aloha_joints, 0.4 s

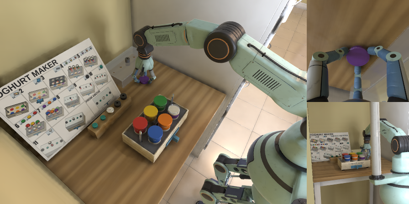R joints 2 60 47 0 64 -2, 661 -25 834, 1 0 -100, 100 0 1, 52, tips 0 -33 146, 30 17 146, -30 17 146. Torso joints 255. Base. Camera 221 545 1527, 34 -53 -78, -81 -59 4
[0.036, 1.042, 0.821, 0.004, 1.115, -0.042, 0.37, 0.000, -0.033, 0.146, 0.030, 0.017, 0.146, -0.030, 0.017, 0.146, 0.255, 0.000, 0.000, 0.000]

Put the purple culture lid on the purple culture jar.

[0.035, 1.024, 0.822, 0.004, 1.140, -0.031, 0.25, 0.000, -0.023, 0.143, 0.018, 0.010, 0.142, -0.017, 0.009, 0.142, 0.255, 0.000, 0.000, 0.000]
